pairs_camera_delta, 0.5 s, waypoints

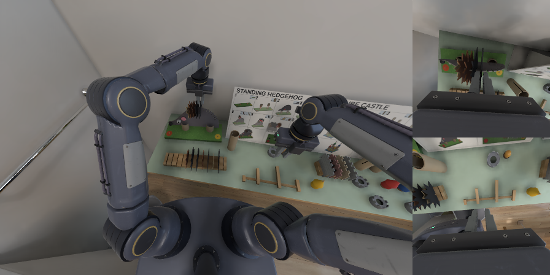R 282 61 516, 0 58 81, 98 16 -11, 16. L -28 -176 669, -1 46 89, 100 9 -3, 7. Base. Head 0 54. Camera 682, 0 -58 -82

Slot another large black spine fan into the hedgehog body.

R: position x=+0 y=+0 z=+0 | L: position x=-1 y=+7 z=-41 rotation rx=+0.0 ry=+0.2 rz=-0.1 grip=+1 | base forward=+0 left=+0 turn_left=+0.0 | head pan=-0.1 tilt=-0.1
